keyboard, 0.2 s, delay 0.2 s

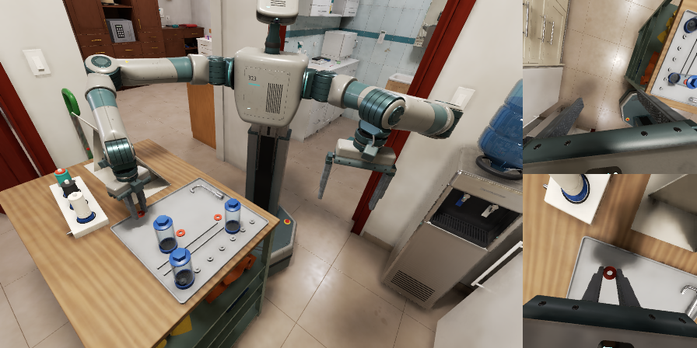R -396 665 615, 0 100 0, 45 0 89, 29. L 268 429 488, 0 100 0, -97 0 24, 128. Base. Camera 727, 5 60 80, 100 -8 0

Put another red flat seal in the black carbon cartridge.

R> a28 r27 s4 x5
